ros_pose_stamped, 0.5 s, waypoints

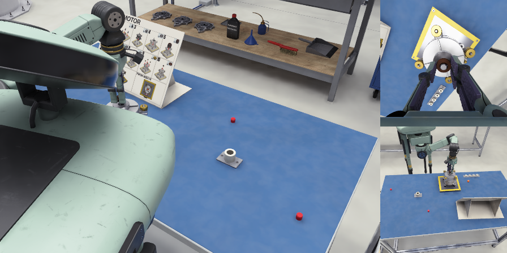R 636 163 202, 0 0 -100, -98 -22 0, 30. Base. Camera -195 -334 796, 76 24 -61, 30 -95 0
pose: {position: {x: 0.6359, y: 0.1627, z: 0.2023}, orientation: {x: -0.780, y: 0.626, z: -0.001, w: 0.000}}
gripper: {position: 0.0299}
base: {forward: 0.0000, left: 0.0000, turn_left: 0.000}

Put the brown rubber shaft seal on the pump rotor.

pose: {position: {x: 0.6360, y: 0.1624, z: 0.1888}, orientation: {x: -0.780, y: 0.626, z: -0.001, w: 0.000}}
gripper: {position: 0.0178}
base: {forward: 0.0003, left: 0.0001, turn_left: 0.000}
